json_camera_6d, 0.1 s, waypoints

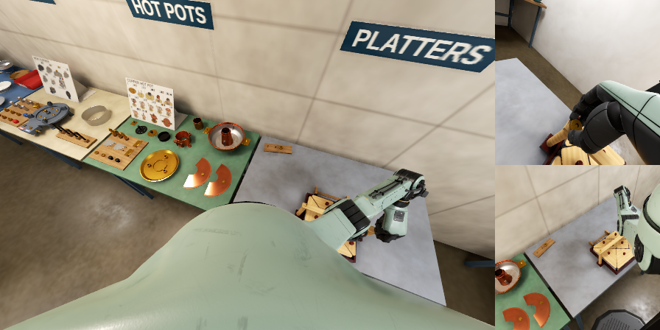R 591 285 736, 1 54 84, -18 83 -53, 17, tips 19 39 148, 31 75 150, 7 76 149, -14 52 67. Base. Camera 1775, 0 -54 -84
{"arm": {"position": [0.591, 0.285, 0.736], "rotation": [0.984, 0.145, -0.103, -0.178, 0.828, -0.532], "gripper": 0.017, "thumb": [0.019, 0.039, 0.148], "index": [0.031, 0.075, 0.150], "middle": [0.007, 0.076, 0.149], "ring": [-0.014, 0.052, 0.067]}, "base": [0.000, 0.000, 0.000]}

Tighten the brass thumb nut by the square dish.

{"arm": {"position": [0.590, 0.285, 0.736], "rotation": [0.984, 0.149, -0.099, -0.179, 0.829, -0.530], "gripper": 0.005, "thumb": [0.019, 0.039, 0.148], "index": [0.031, 0.074, 0.149], "middle": [0.008, 0.076, 0.149], "ring": [-0.014, 0.052, 0.068]}, "base": [0.000, 0.000, 0.001]}
